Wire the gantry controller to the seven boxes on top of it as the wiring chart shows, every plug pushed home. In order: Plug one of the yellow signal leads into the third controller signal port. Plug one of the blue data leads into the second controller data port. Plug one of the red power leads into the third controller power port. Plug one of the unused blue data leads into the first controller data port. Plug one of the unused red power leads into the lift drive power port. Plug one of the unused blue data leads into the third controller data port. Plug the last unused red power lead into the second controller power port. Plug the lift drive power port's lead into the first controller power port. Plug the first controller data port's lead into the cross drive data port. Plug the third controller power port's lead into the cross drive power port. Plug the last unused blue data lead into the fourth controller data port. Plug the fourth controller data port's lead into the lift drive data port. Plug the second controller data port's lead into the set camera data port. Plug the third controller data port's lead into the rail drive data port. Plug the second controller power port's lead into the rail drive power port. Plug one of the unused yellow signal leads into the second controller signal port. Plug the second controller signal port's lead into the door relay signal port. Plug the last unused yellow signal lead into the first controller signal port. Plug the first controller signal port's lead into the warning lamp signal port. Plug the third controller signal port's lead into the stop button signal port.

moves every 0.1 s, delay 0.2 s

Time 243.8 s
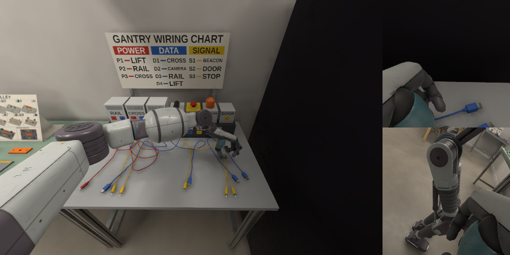C536 R619650194500600496400500501012t524536633i526581636m508554593e641500145 L548635363515588456406500466014t524466633i526418635m509446593e416574325 E500537

B500486500
B500490500
B500494500
hold
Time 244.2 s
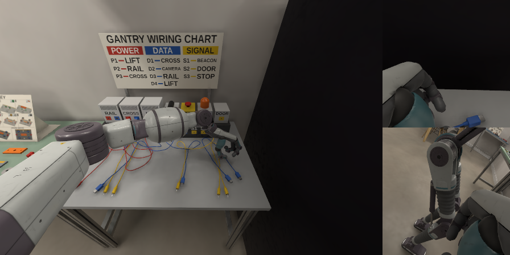C536 R619650194500600496400500501012t524536633i526581636m508554593e640500145 L548635363515588456406499466014t524466633i526418635m509446593e416574325 E500537

hold
L502503495
L506506489
L511511481
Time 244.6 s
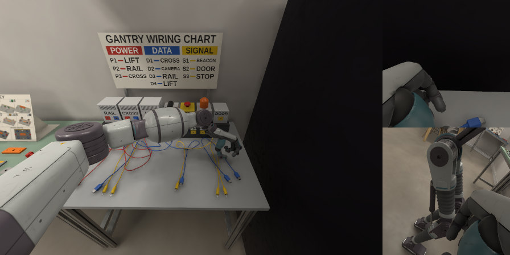C536 R619650194500600496400500501012t524536633i526581636m508554593e641500145 L549635362516588456406500466014t524466633i526418635m509446593e417575325 E500537

L515514477
L515519475
L514522478500500499500e505510498
L509525485e505511498
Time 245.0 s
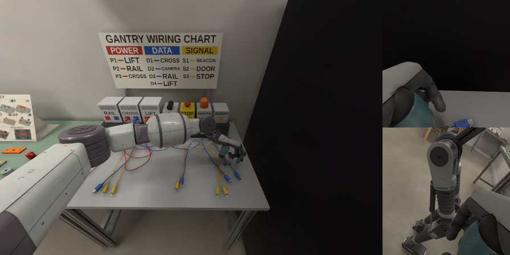C536 R619650194500600496400500501012t524536633i526581636m508554593e641500145 L554641353515588456406499466014t524466633i526418635m509446593e418578324 E500537

L506524492e506512498
L508517499
L511508504
L513505505
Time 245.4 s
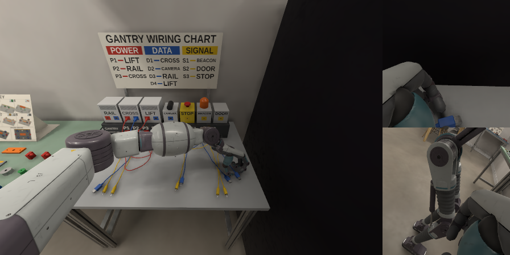C536 R619650194500600496400500501012t524536633i526581636m508554593e641500145 L558650349516588456406500466014t524466633i526418635m509446593e421582324 E500537

L512505503
L507506502
L503505501
hold
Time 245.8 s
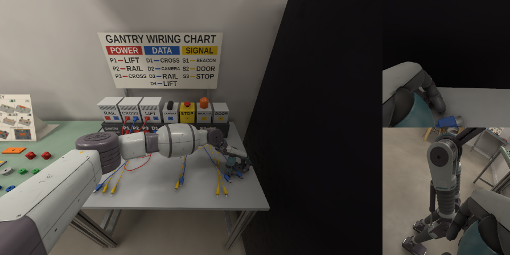C536 R619650194500600496400500501012t524536633i526581636m508554593e641500145 L562652351516588456406500466014t524466633i526418635m509446593e425584324 E500537

L500501500
hold
hold
Lt500497500i500503500
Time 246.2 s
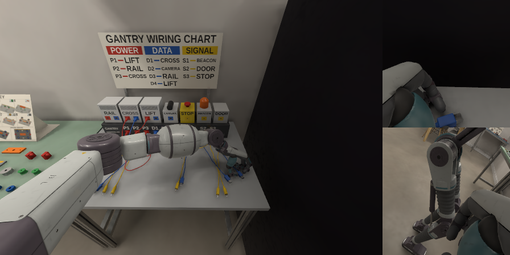C536 R619650194500600496400500501012t524536633i526581636m508554593e641500145 L562653351516588456406500466014t524466633i526418635m509446593e426585324 E500537

Lt500495500i500505500
hold
Li501505500
Li501505500
hold
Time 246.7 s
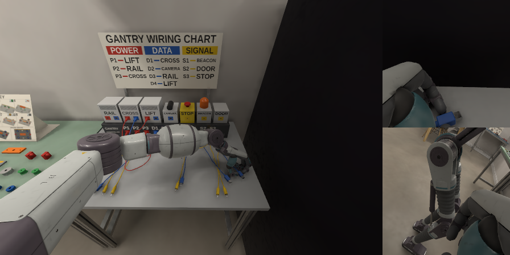C536 R619650194500600496400500501012t524536633i526581636m508554593e641500145 L562653351516588456406500466007t525462633i526422635m509446593e426585324 E500537

Lt499498500i500505500
Lt500499499i500503499m500500499
L500501500t501492496i502508495m500500496
Lt502485493i503514492m500501496
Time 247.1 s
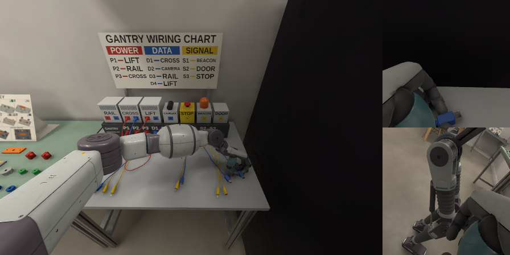C536 R619650194500600496400500501012t524536633i526581636m508554593e641500145 L562653351516588456406500466004t524461633i527427636m509446593e426585324 E500537

L500501499t501488495i502511494m500500496
L500501499t501491497i501509496m500500496
Lt501493498i501507497m500500496
Lt501491497i501509496m500500496
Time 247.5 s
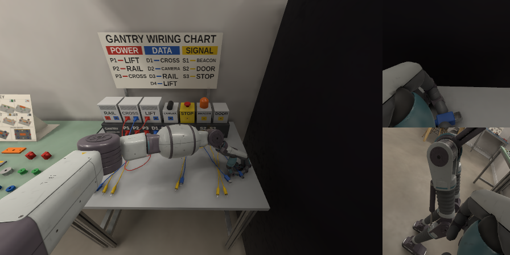C536 R619650194500600496400500501012t524536633i526581636m508554593e641500145 L562654351516588456406500466002t524460632i527427635m509446589e426585324 E500537

L501502500t502489497i502511495m500500496
Lt502488496i503513494m500500496
Lt502486494i503514492m500500496
Lt502484493i503516491
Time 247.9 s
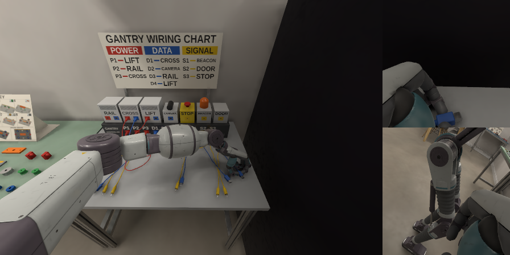C536 R619650194500600496400500501012t524536633i526581636m508554593e641500145 L562654351516588456406500466003t524460632i527427635m509446583e426585324 E500537

Lt502483492i502516490m500499498
Lt502482493i501517490m500499498
L500501500i497517490m500498498
hold
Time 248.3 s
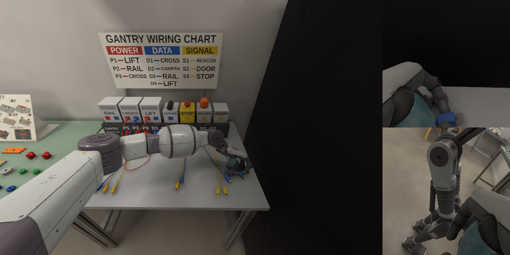C536 R619650194500600496400500501012t524536633i526581636m508554593e641500145 L562654351516588456406500466002t525459632i536429635m509446580e426585324 E500537

L500502500
hold
hold
Lt504482492
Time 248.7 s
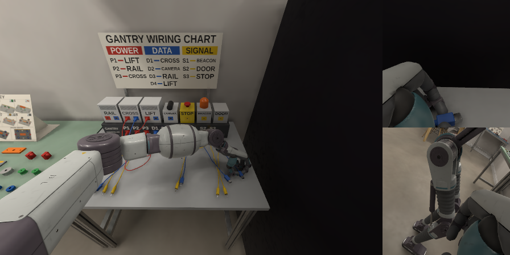C536 R619650194500600496400500501012t524536633i526581636m508554593e641500145 L562653351516588456406500466003t523459633i527427636m509444578e426585324 E500537

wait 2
L500498500
L500494500
L501489500t504484492i503517490
L501485500t504488495i503513493m500500499
L499484500500497500500t503492497i500509495
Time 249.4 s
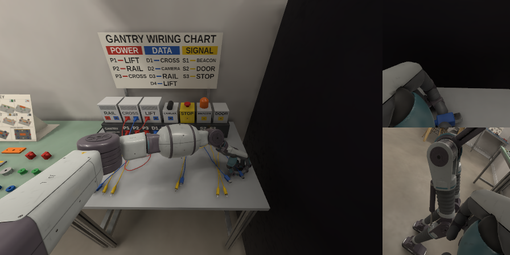C536 R619650194500600496400500501012t524536633i526581636m508554593e641500145 L562652350516588456406500466003t524459633i527427636m509444578e426584324 E500537

L495483502500492500500
L487476507500484500500i499510495e474471503
L481468511500478500500t502489496i501511494m500500501
L476469512500474500500t503487495i502513493e462467497
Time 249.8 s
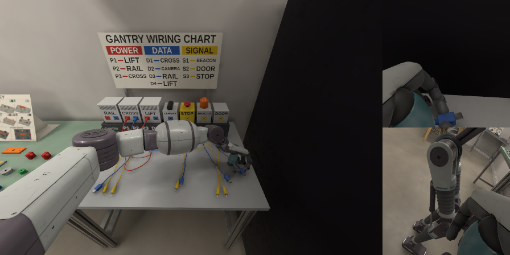C536 R619650194500600496400500501012t524536633i526581636m508554593e641500145 L561645351519588457409500459003t525459633i528428636m509444577e420577325 E500537

L474476510500473499500t503485493i503514491e460496488
L471481511500472499500t503483492i503516490e461515483
L469485512499471500500t503482491i503518489e465516482
L469486513500471500500
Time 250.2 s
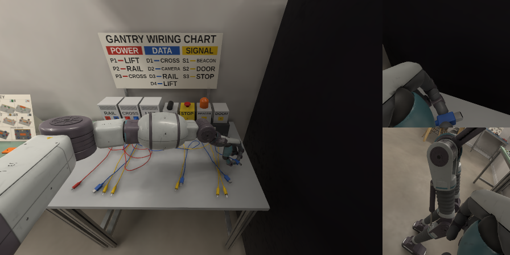C536 R619650194500600496400500501012t524536633i526581636m508554593e641500145 L552633356534588468430501428003t526459633i529428636m509444578e403571321 E500537

L469489512500471501500
L469493512500471501500
L470493514500471501500e487512490
L471495514500471501500e492510493
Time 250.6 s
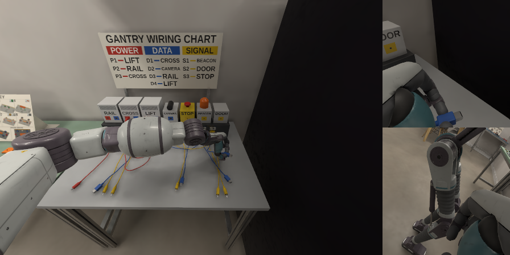C536 R619650194500600496400500501012t524536633i526581636m508554593e641500145 L539627362545588484466500406003t526460633i527428636m509444578e393577315 E500537

L471496513500471501500e496509495
L471497512500471501500e500510496
L471499511500471501500e504509498
L472501511500471501500e508509501
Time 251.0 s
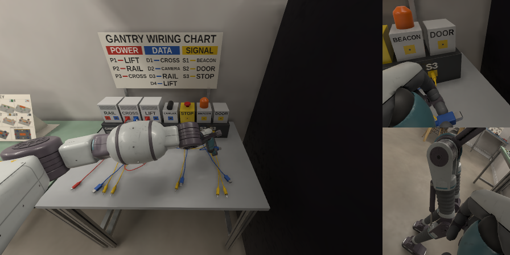C536 R619650194500600496400500501012t524536633i526581636m508554593e641500145 L526624368548588503507500400003t526460633i527428636m509444578e390581311 E500537

L473503512500471502500e512509503
L473505512499471502500e515510504
L473507512499470502500e516503507
L473510512499470502500e517502508
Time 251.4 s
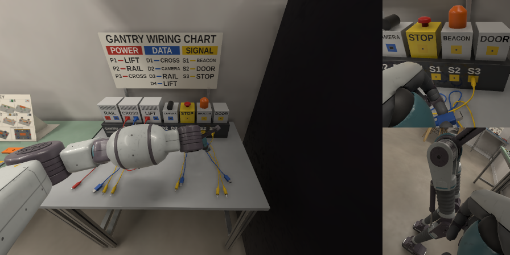C536 R619650194500600496400500501012t524536633i526581636m508554593e641500145 L514624374543588523547500412003t526460633i527428636m509444578e392585312 E500537

L474508512499471502500e519506508
L475511511499471502500e521512506
L477514511499471502500e524515505
L477513513499470502500e525514504
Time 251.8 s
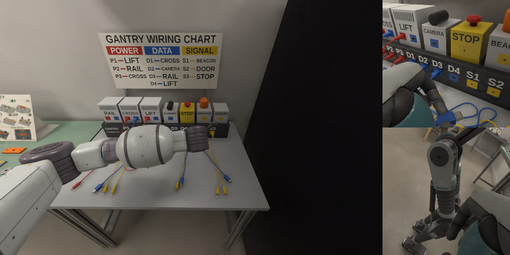C536 R619650194500600496400500501012t524536633i526581636m508554593e641500145 L502627380530588537579499439003t526460633i527428636m509444578e398587314 E500537

L476516515499470502500e524508506
L478519520499471501500e522488514
L482521525499474501500e524475520
L489521528499480501500e526483516
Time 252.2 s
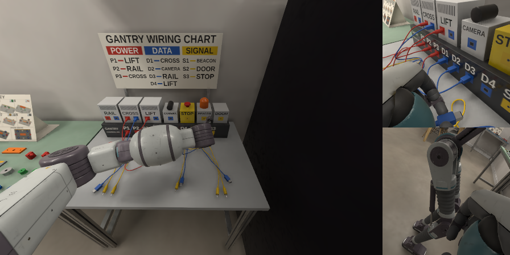C536 R619650194500600496400500501012t524536633i526581636m508554593e641500145 L491633386512588546597499476003t526460633i527428636m509444578e407589317 E500537

L496520528499486501500e527498509
L500517527499491501500e525504506
L500512525499495501500e521503505
L500508522500497500500e514500504
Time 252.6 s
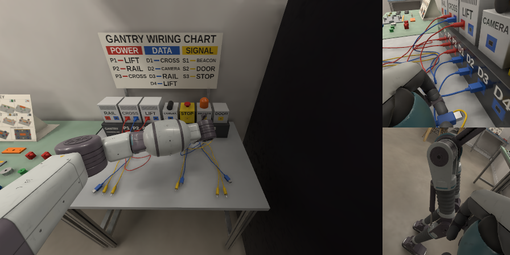C536 R619650194500600496400500501012t524536633i526581636m508554593e641500145 L487641398499588547600500503003t526460633i527428636m509444578e418585322 E500537

L500504518e510499503
L500503512500500500500e507503500
L501501508t501483492i503516490e505506499
Lt501487495i503513493m500500499e502505499
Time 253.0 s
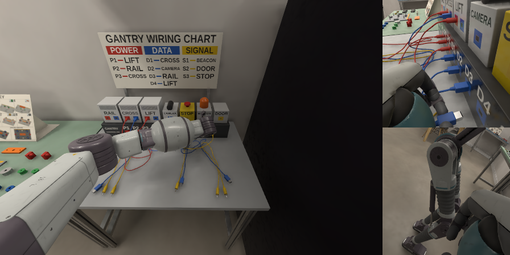C536 R619650194500600496400500501012t524536633i526581636m508554593e641500145 L486644407497589546600500507003t526460633i527428636m509444578e423585323 E500537

Lt500492497i502509495
hold
hold
L500498501500502502500m500500501
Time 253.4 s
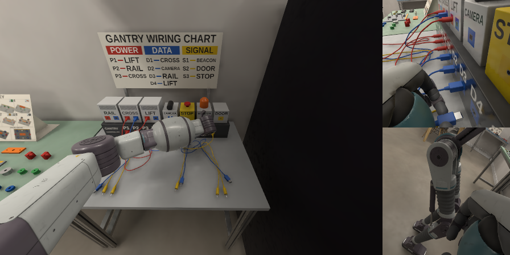C536 R619650194500600496400500501012t524536633i526581636m508554593e641500145 L487644408497589546600500507003t525460633i527428636m509444578e423586323 E500537

L500496502499504505500
L500495503499506506500
L499497503499505505500
L499498502500503503500
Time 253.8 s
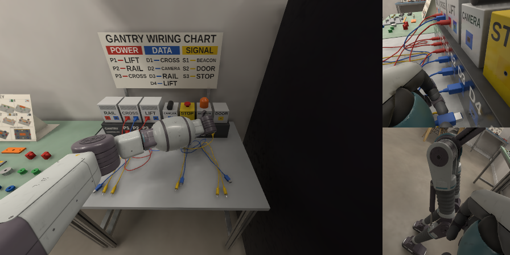C536 R619650194500600496400500501012t524536633i526581636m508554593e641500145 L486643409495589546600503504003t525460633i527428636m509444578e424585323 E500537

hold
hold
hold
L501499504501499500500
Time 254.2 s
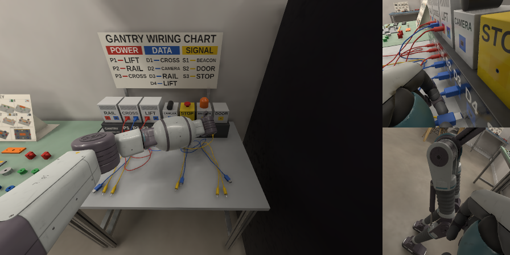C536 R619650194500600496400500501012t524536633i526581636m508554593e641500145 L486642409493589546600508499003t525460633i527428636m509444578e424584324 E500537

L501499508502498500500
L501500508
L501501507
L501500507
L500500507
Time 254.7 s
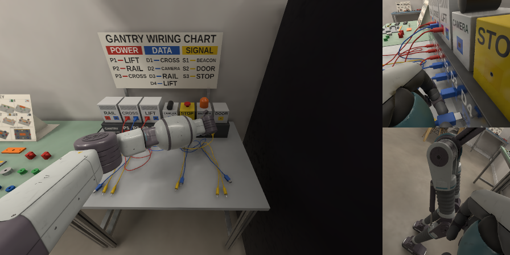C536 R619650194500600496400500501012t524536633i526581636m508554593e641500145 L486642412492588547600508501003t525460633i527428636m509444578e426584324 E500537

L500500504
Lt502491497
Lt502489496i502511494
Lt502487495i502513493
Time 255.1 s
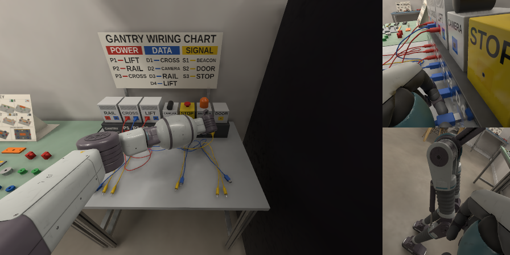C536 R619650194500600496400500501012t524536633i526581636m508554593e641500145 L486642414492588547600508501003t524460633i527428636m509444578e427584325 E500537

Lt502484492i503515491
L500501504t502483491i503517490
L500501506t503482491i504518489
L502500507t502483492
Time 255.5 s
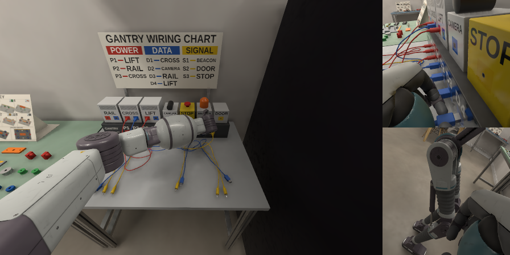C536 R619650194500600496400500501012t524536633i526581636m508554593e641500145 L486642414492588547600508501003t524459633i528428636m509444578e427584325 E500537

L503500509500500500500i495517490
L501501508500500500500
L501502508
L500501510
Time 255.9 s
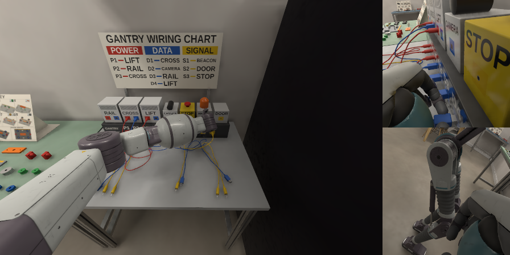C536 R619650194500600496400500501012t524536633i526581636m508554593e641500145 L486642416492588547600508502002t521457631i531427636m509444578e428584325 E500537

L500501512
L500501513
L500502513500500500500
hold
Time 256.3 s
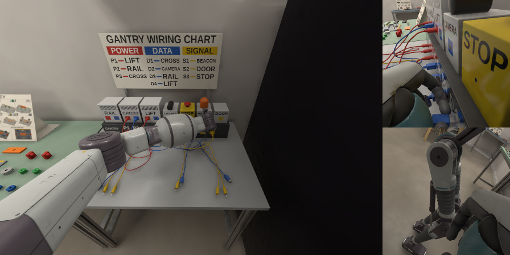C536 R619650194500600496400500501012t524536633i526581636m508554593e641500145 L486642418493588548600507502001t519457631i532428636m509444578e429584326 E500537

L500502502
hold
hold
hold
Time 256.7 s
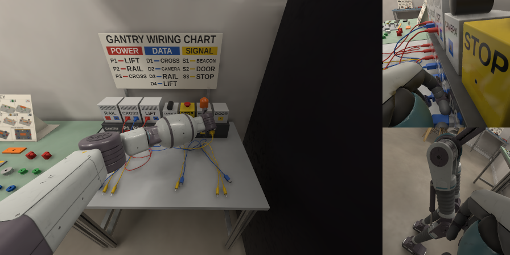C536 R619650194500600496400500501012t524536633i526581636m508554593e641500145 L486642417493587548600506503001t520458632i533428636m509444578e428584325 E500537

hold
L501502499
L501503494
L501502486
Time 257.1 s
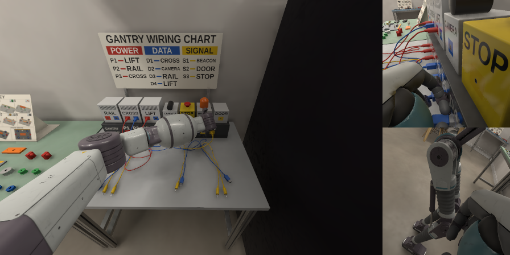C536 R619650194500600496400500501012t524536633i526581636m508554593e641500145 L486642417493587548600507503001t521458632i533428636m509444578e428584325 E500537

L501501479
L500500480e491501498
L499499487
L499500494
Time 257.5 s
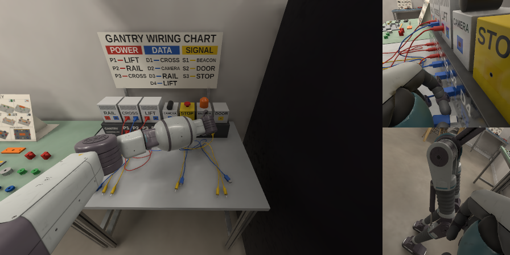C536 R619650194500600496400500501012t524536633i526581636m508554593e641500145 L486642410493587548600507502001t521458632i533429636m509444578e424586323 E500537

Lt505485492i498515491
Lt504489495i496512494m500500499
Lt504493497i495507496
hold
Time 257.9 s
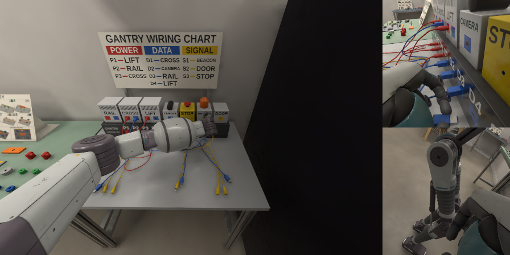C536 R619650194500600496400500501012t524536633i526581636m508554593e641500145 L486642408493587548600507502001t521458633i535429635m509444578e423586323 E500537

hold
Lt503491496m500500501
hold
L499498497
